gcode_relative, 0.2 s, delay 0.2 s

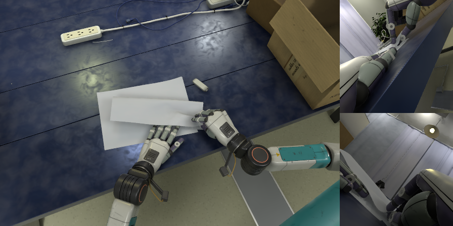R 560 -23 768, 73 29 -61, 57 22 79, 0, tips 14 42 123, 24 51 120, 5 50 124, -8 28 64, -17 31 56. L 520 98 694, 29 -35 -89, -63 63 -45, 26, tips 56 -104 74, 27 -140 92, 4 -150 97, -18 -143 91, -40 -121 80. Camera 208 242 1596, 43 -20 -88, -37 -93 4

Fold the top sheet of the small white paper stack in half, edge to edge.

T2 G91 G1 X-1.7 Y2.1 Z15.2 A0.0 B0.0 C0.0 S23.2
